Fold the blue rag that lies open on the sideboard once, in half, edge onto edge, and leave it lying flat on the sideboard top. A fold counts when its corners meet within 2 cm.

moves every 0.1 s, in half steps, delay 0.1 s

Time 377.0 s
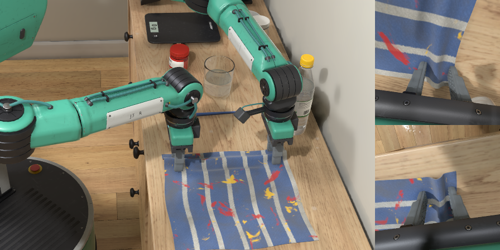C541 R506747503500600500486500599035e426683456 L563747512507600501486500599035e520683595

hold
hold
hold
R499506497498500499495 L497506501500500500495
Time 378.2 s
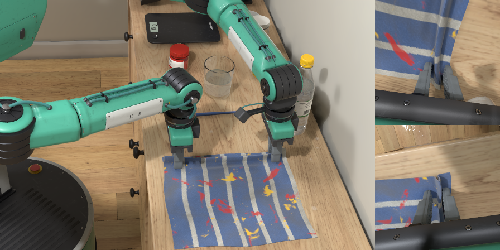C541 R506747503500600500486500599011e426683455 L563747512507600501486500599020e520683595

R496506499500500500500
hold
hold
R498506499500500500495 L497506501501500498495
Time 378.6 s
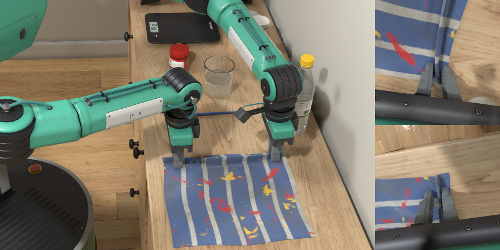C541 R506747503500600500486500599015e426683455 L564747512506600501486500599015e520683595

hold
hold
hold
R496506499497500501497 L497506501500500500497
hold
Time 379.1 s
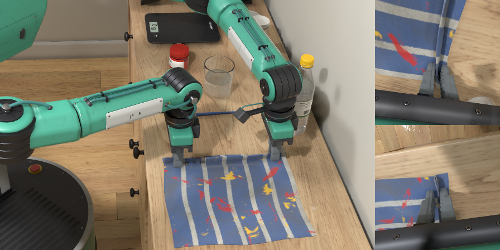C541 R506747503500600500486500599010e426683455 L564747512507600501486500599010e520683595

R497506497500500500504
hold
R496506499500500500495
hold
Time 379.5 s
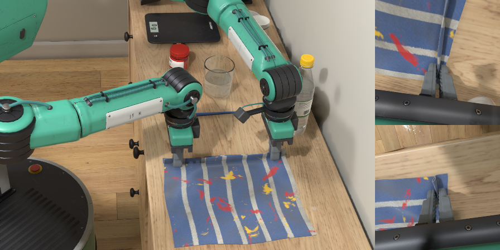C541 R506747503500600500486500599006e426683455 L563747512507600501486500599006e520683596

hold
R498506499
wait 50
R496504499 L497504501
R496500499 L497500501
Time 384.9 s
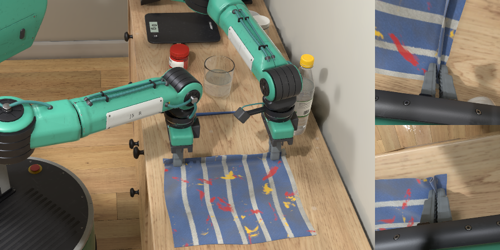C541 R506747503500600500486500599002e426683456 L563747512507600501486500599006e520683596

R498494499 L497494501
R497488501 L497488501500500500495
R496478501 L498478499
R496472501 L496472499
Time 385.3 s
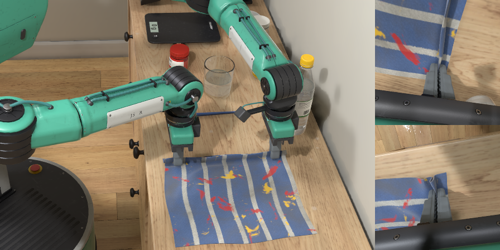C541 R506746503500600500486500599002e426682455 L564746512507600501486500599002e520682596

R497470501 L496468499
R499468502 L498466499e501482492
R499464502 L499464502
R498460499 L497460501
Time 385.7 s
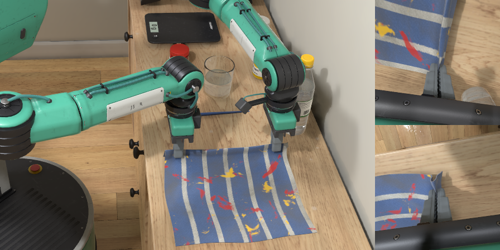C541 R506739504500600500486500599002e426679455 L564739512507600501486500599002e521679596

R496458501 L496460499
R496456501 L498456499
R497454501 L497454501
R498452499 L499450502
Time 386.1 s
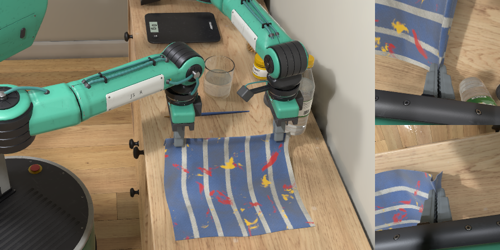C541 R506731504500600500486500599002e426675454 L564731512507600501486500599002e521676597

R497450501 L500448500
R496450501e503472503 L499448497
R497448501 L497448497
R496448499 L496448499
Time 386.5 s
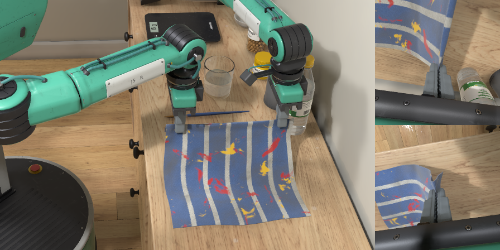C541 R506720504500600500486500599002e427670454 L564720512507600501486500599002e521671596

R496450499 L496450501
R498446499 L497446501
R497448501 L497448501
R497450501 L497448501
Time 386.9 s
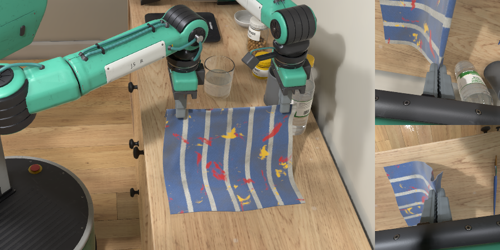C541 R506709504500600500486500599002e427664455 L564709512507600501486500599002e521666596

R498450499e503472509 L496448501
R498452499 L496450501e496474486
R497452501 L497452501
R497454501 L497450501
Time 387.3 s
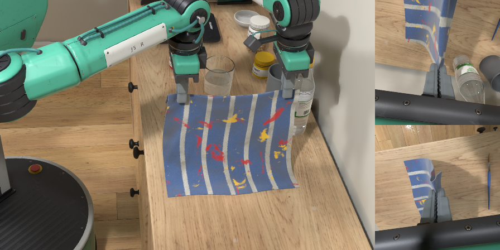C541 R506699504500600500486500599002e427658456 L564699512507600501486500599002e521661595

R497460501 L497458501
R496462501 L500460500
R496466499 L498462499
R498466499 L496464501
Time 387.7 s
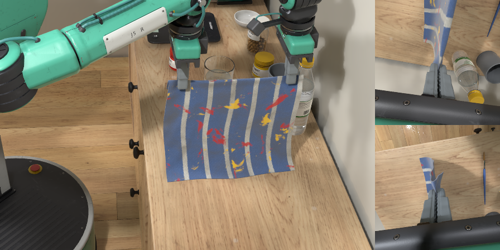C541 R506691504500600500486500599002e427654457 L564690512507600501486500599002e520656594

R496470499e501480509 L496470501
R496474499 L497472501
R496478499 L497478501
R496480501 L498482499e495486488
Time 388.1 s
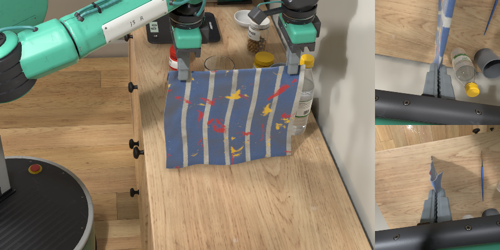C541 R506685504500600500486500599002e427650458 L564684512507600501486500599002e520654593

R496486499 L498486499
R497490497 L498488499
hold
hold
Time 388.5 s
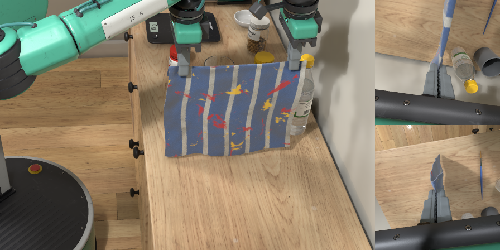C541 R506682504500600500486500599002e427649459 L564682512507600501486500599002e519651592

hold
hold
hold
hold
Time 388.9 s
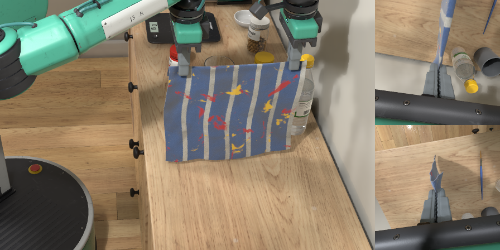C541 R506683504500600500486500599002e427648459 L564682512507600501486500599002e519651592

hold
hold
hold
hold
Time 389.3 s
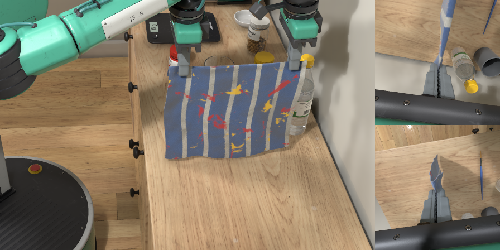C541 R506683504500600500486500599002e427648459 L564682512507600501486500599002e519651592

hold
hold
hold
hold
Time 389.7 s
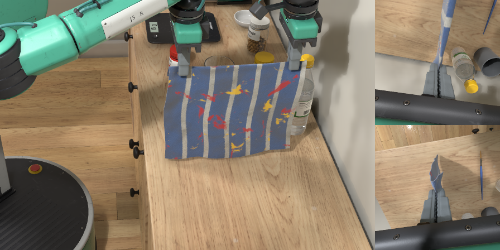C541 R506683504500600500486500599002e427648459 L564682512507600501486500599002e519651592

R496498501
hold
hold
hold
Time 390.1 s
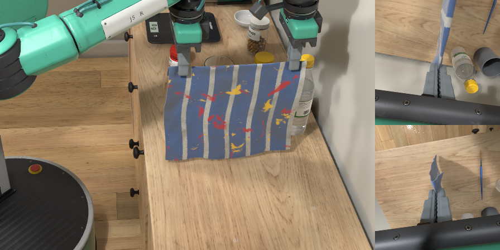C541 R506683504500600500486500599002e427648459 L564682512507600501486500599002e519651592

hold
hold
hold
hold
R496498499 L496498499
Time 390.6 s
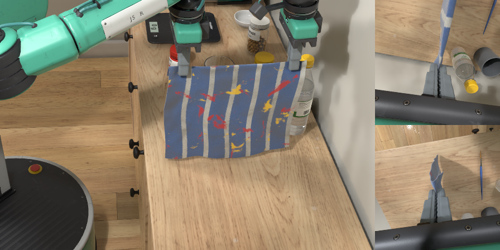C541 R506683504500600500486500599002e427649459 L564682512507600501486500599002e519651592

R497500497 L497498497
R498502493 L498502493
R497506491498500499500 L497506491
R497510491 L497508489499500497500
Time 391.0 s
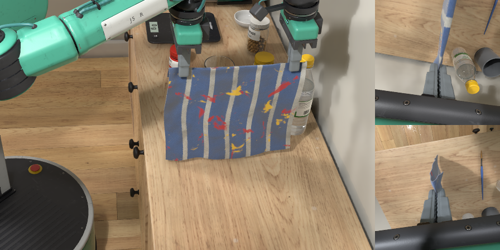C541 R506683503500600499486501599002e427649459 L565683511507600501486500599002e519652591

R497510489498500499500 L498510487
R498512487498500499500 L497512484496500499500
R499514483496500501500 L497514482
R500516481 L498516480496500499500
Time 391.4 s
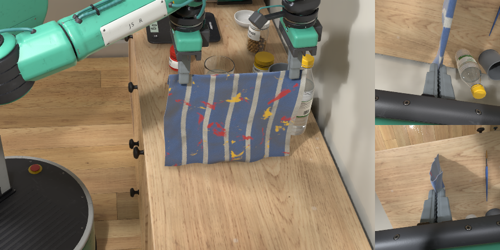C541 R507686500500600498486502599002e426650457 L565686508507600499486502599002e519653590

R500518481496500499500 L500518479496500499500
R500522479496500499500 L500518479496500499500
R499522477496500499500 L501520477494500498500
R500522475496500499500 L499522477
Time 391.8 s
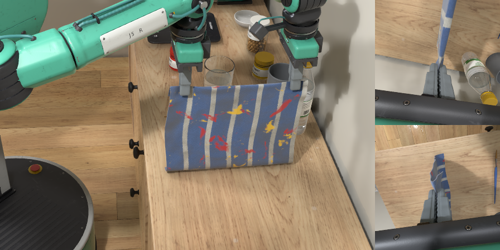C541 R507691496500600495486505599002e426652456 L565690504508600497486505599002e518655587

R500522473494500498500 L500524475494500498500
R500524473494500498500e496506492 L500526473
R498526472494500498500 L500526473494500498500
R499526470 L501526471495500496500
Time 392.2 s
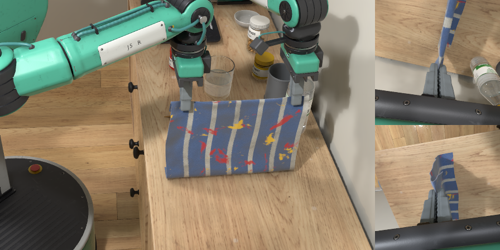C541 R508696490501600491486509599002e425654454 L566696498509599493486508599002e518658584

R501528469496500501500 L503528471495500496500
R501528469494500500500 L501528471494500498500
R500528473494500498500 L501526471494500498500
R499528470494500498500 L501526469494500498500
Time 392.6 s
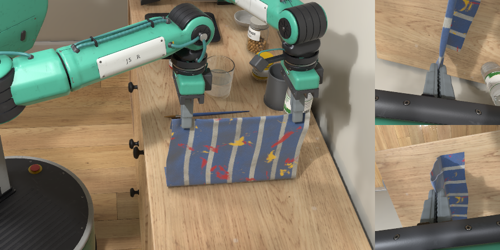C541 R509703484501599488486512598002e424656452 L567702492510599489486512598002e517662580

R500528468494500498500 L501528469494500498500
R501528469494500498500 L503528470495500496500
R501526471494500500500 L503526471495500496500
R501526471494500500500 L502526473494500498500
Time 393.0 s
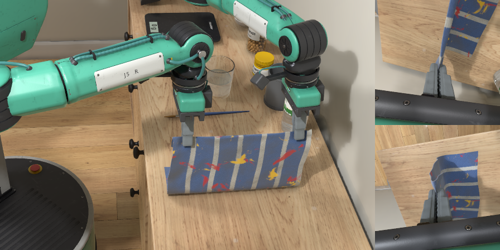C541 R510709477502599484486516598002e422660450 L568709485511598486486516598002e515665574

R501526471 L503526476494500498500e487510469
R501526471496500499500e499510497 L502524475495500496500
R500524473494500498500 L502520475495500496500
R502518475494500498500 L500520479494498498500
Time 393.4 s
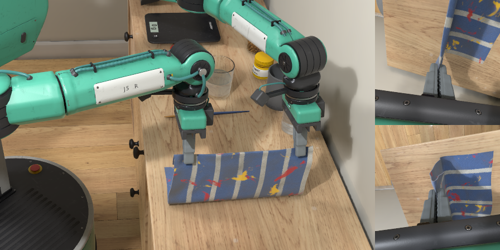C541 R511715471503598481486520597002e422663449 L569715479512598482487519597002e514667570

R500522479496500499500 L498522479494498498500
R500520479496502501500 L500520479
R498518479496502501500 L500520479496500499500
R500516481496500499500 L500518481
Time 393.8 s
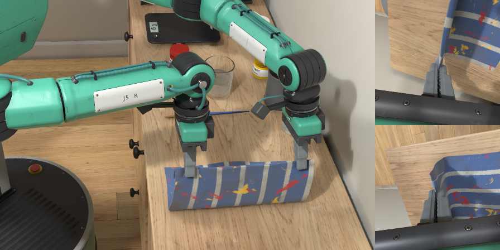C541 R511720466503597477487523596002e421664448 L570720475513597479486522596002e512670565

R499514483496500499500 L499516485497500497500
R499514485496500499500 L498512487497500497500
R500512487 L499510489
R499510489498500499500 L497510491498500499500
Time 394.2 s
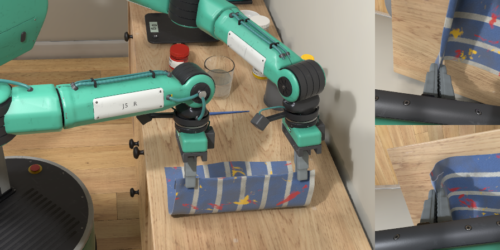C541 R512724463503597475487525596002e421666447 L570723471514596477486525596002e509672561

R498508493 L496508492
R497504495498500499500 L497504497
L496500499498500499500
R498500499
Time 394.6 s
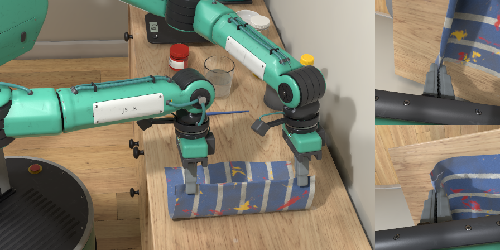C541 R512726461504597474487526596002e421667447 L570725469514596477486525596002e508673558

hold
R497498501
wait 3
L494496505
hold
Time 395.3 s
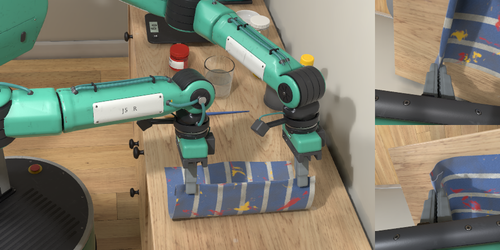C541 R512726461504597474487526596002e421667447 L570725469514596476486526596002e508673558

hold
hold
L495498503
hold
R497498503 L496498505
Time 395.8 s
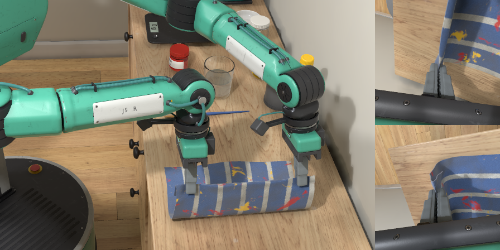C541 R512726461504597474487526596002e421667447 L570725469514596476486526596002e508673559

R496500505 L496498507
R497500510502500501500 L494500511502500501500
R496500511 L494500513
R496502513502500501500 L495502515502500501500
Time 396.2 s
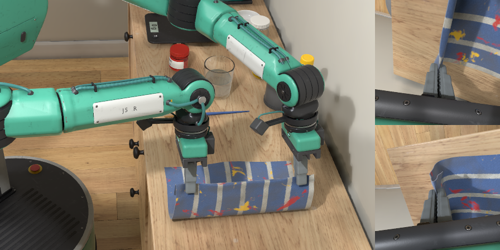C541 R512726462503597475487526596002e421667447 L570726470514596477486525596002e509674560

R495504517504500501500 L494502519504500501500
R494504519504500501500 L493504521504500501500
R493504521504500499500 L493504523504500501500
R495506522506500500500 L493506523506500502500
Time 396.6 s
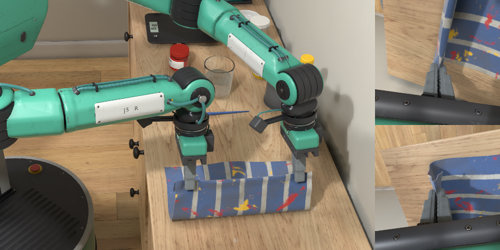C541 R511727465503597477487523596002e422668448 L569727474513597479486523596002e511674564

R495506522506500500500 L495508523506500502500
R495508523506500502500 L492508525506500502500
R494508525506500502500 L492508527506500502500
R495508528506500500500 L493508529506502502500
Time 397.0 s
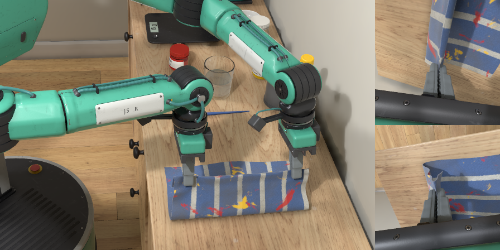C541 R511729470502598481486519597002e422670448 L569729479512598483486519597002e513675568

R493508527506500500500 L493508527506502502500
R492510527506500500500 L493508527506500502500
R492510525506500500500 L492508527507500504500
R493510523506500500500 L492508527508500502500
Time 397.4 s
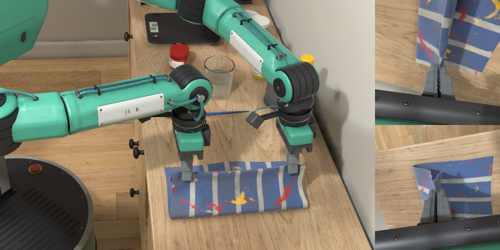C541 R510731476502599486486514598002e422672449 L568731484510599487486514598002e515676572

R493510523506500502500 L492508525506500502500
R493512523506500502500 L493510523506500502500
R495512523506500500500 L493510521506500502500
R495510522506500500500 L496510520506500502500
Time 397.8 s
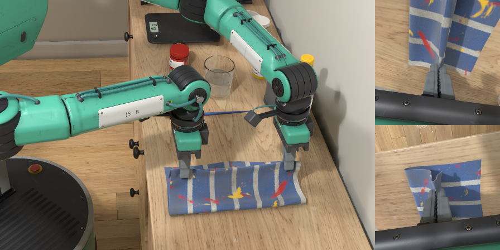C541 R509734481501599490486510599002e423675449 L567734490508599492486509599002e516677576

R493510521506500500500 L496510520506500502500
R494510519506500502500e505508506 L495510517506500502500
R495510517506500502500 L493508515506500502500e497500491
R497508516506500500500 L496508513506500502500
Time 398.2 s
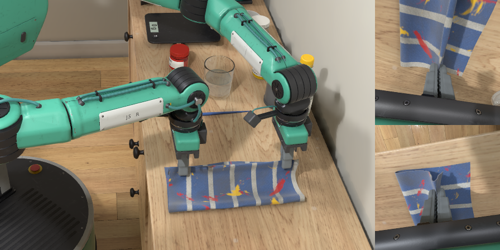C541 R508737486501600494486506599002e423677450 L566736494507600496486505599002e517679578

R496506513504500499500 L496502511504500501500
R494512513504500501500 L492512512504500501500
R497504510 L497506510504500501500
R496502507503500499500 L498504508
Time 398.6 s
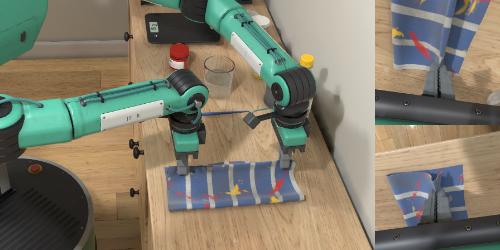C541 R508739489500600498486502599002e424678451 L566738496506600499486502599002e517678578

R496502505503500499500 L496502505502500501500
R497502503
R497500503502500501500 L497498503
hold
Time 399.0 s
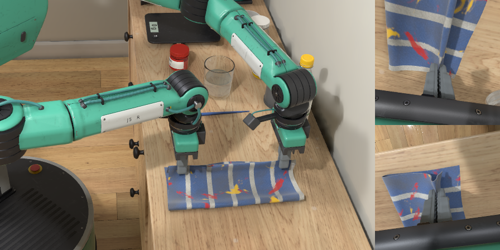C541 R508740490500600499486501599002e424679451 L566740497505600500486500599002e517679578

hold
hold
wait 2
L499496497
hold
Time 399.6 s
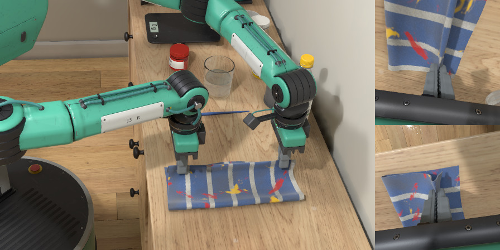C541 R508740490500600500486500599002e423679451 L566740497505600500486500599002e517679578

hold
hold
R499500497 L498500499
R497502495 L497502497
R497506495 L495504494
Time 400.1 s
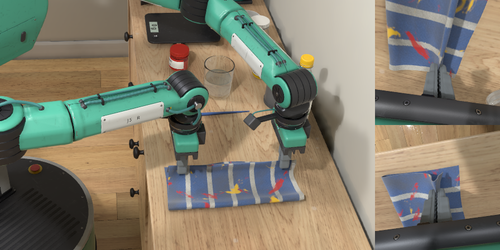C541 R508740490500600500486500599002e423679451 L566740497505600500486500599002e516679578

R498508493 L496506492
R499508491 L499508491
R499508491 L499508489
R498510493 L497510489
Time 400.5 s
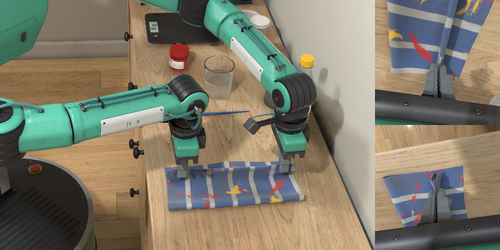C541 R508742488500600500486500599002e423680450 L566742495505600500486500599002e516680575

R498510493 L497510491
R499510491 L498510493
R498508493 L500510494
R495508494 L498510493
